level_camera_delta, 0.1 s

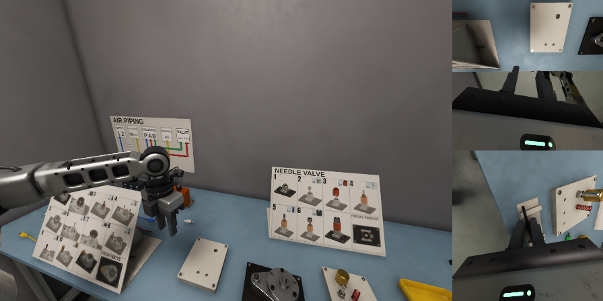R 309 541 122, 13 87 48, 22 -50 84, 15. L -168 350 334, 0 100 0, 87 0 -49, 35. Base. Camera 563, 0 33 94, 100 0 0

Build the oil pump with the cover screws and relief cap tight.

R500500500500500500485 L500500500500500500499 B500500500
